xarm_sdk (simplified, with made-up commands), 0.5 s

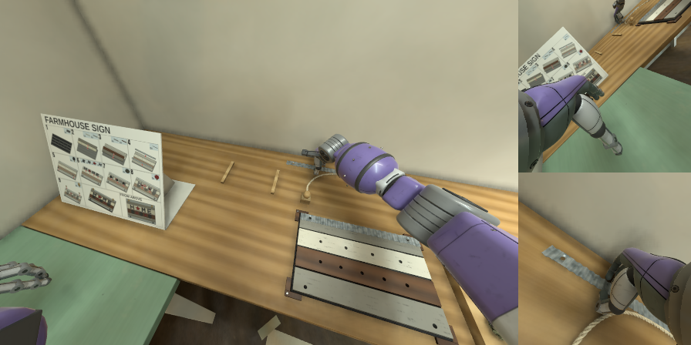R 682 -241 -29, 0 0 -100, 97 -26 0, 13, tips 17 26 106, 17 66 107, 6 44 75, -10 40 67. L 190 458 108, 0 0 -100, -86 50 0, 96, tips 15 12 123, 21 -106 124, 4 -106 125, -13 -107 122. Base. Head 0 47. Camera 162 0 501, 69 0 -73, 0 -100 0
right.set_servo_cartesian([682.5, -241.0, -28.5, 179.9, 0.0, 74.8])
right.set_gripper_position(117)
right.move_thumb(16.9, 26.3, 106.3)
right.move_index(17.5, 65.5, 107.2)
right.move_middle(6.1, 43.5, 74.5)
right.move_ring(-9.9, 40.2, 66.5)
left.set_servo_cartesian([190.4, 458.0, 108.1, 179.9, -0.1, -120.2])
left.set_gripper_position(850)
left.move_thumb(15.0, 12.0, 123.1)
left.move_index(21.1, -105.7, 124.2)
left.move_middle(4.0, -106.2, 125.3)
left.move_ring(-12.5, -106.9, 121.5)
base.move(0.0, 0.0, 0.0)
head.move(0.0, 46.8)

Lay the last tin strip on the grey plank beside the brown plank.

right.set_servo_cartesian([682.3, -240.9, -29.0, 180.0, 0.0, 74.8])
right.set_gripper_position(0)
right.move_thumb(17.8, 31.7, 104.7)
right.move_index(18.4, 59.2, 106.0)
right.move_middle(6.1, 43.5, 71.5)
right.move_ring(-9.9, 40.2, 63.5)
left.set_servo_cartesian([190.5, 457.9, 108.1, 179.9, -0.1, -120.2])
